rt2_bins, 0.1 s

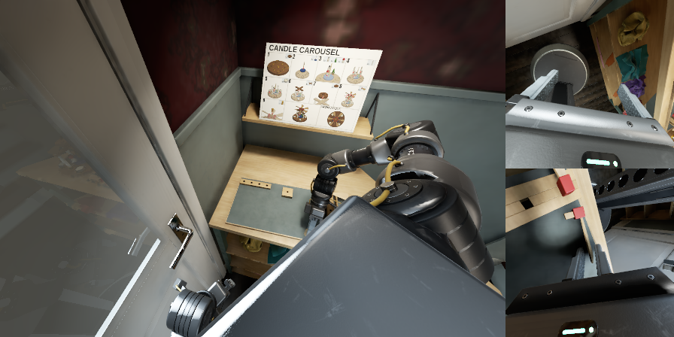R 223 -432 34, -29 49 -82, -41 71 57, 20. L 252 -18 60, 13 -22 -97, 7 -97 23, 110. Base. Head -38 47. Camera 113 -50 749, 54 -42 -73, -62 -79 0

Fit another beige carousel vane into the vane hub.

0 128 128 128 128 128 128 213 128 128 128 128 128 128 0 128 128 128 128 128
